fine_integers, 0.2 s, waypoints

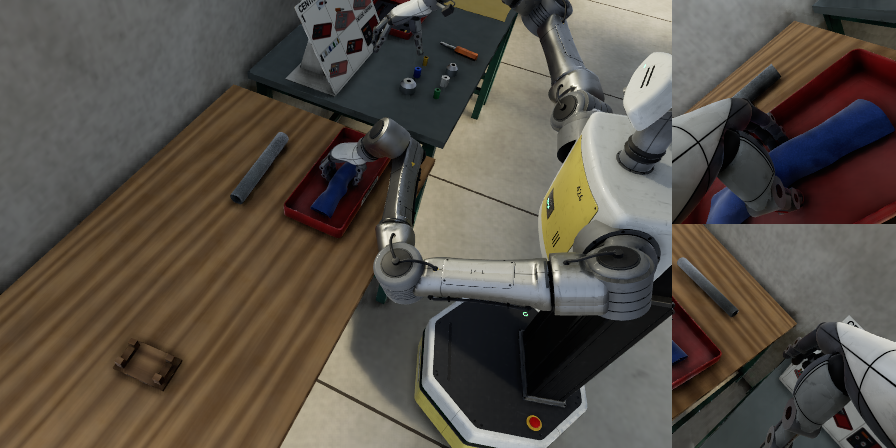R 537 -468 1069, 0 0 -100, 100 0 0, 104, tips 9 -10 133, 25 112 135, 7 113 135, -11 113 131. L 625 -173 843, 0 0 -100, -95 30 0, 55, tips 13 -16 134, 25 -88 135, 6 -87 136, -12 -86 131. Base. Camera 534 756 1803, 7 -62 -78, -98 -17 5
53684,-46820,106921,-22194,-22196,1,10370,877,-987,13310,2490,11223,13493,654,11267,13535,-1139,11306,13135,62493,-17255,84330,18617,-25302,65,5540,1284,-1581,13435,2478,-8753,13543,641,-8729,13561,-1176,-8633,13141,0,0,0

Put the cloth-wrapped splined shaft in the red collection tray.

53726,-46830,106904,-22195,-22196,1,10370,878,-985,13311,2491,11221,13493,654,11266,13535,-1140,11305,13136,62513,-17245,84261,18616,-25295,39,6144,1243,-1232,13428,2457,-8902,13546,640,-8935,13509,-1173,-8922,13138,-1,-1,0
